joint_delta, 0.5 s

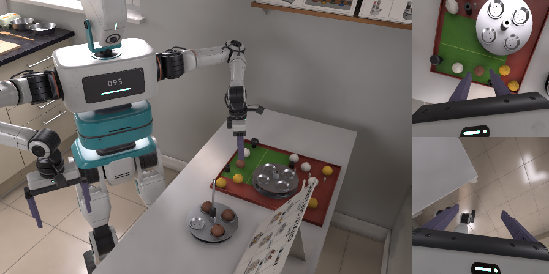R joints 112 56 -115 116 -81 79 -124, 408 -251 938, 0 0 -100, 1 -100 0, 128. L joints 103 105 -117 134 -110 82 92, 272 440 864, 7 11 -99, 87 -49 1, 54. Torso joints 364. Base. Camera 1292 -235 1758, -74 37 -56, 44 90 2

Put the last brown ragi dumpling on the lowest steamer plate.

R500500500500500500501500 L478501480496471470500500 B500500500
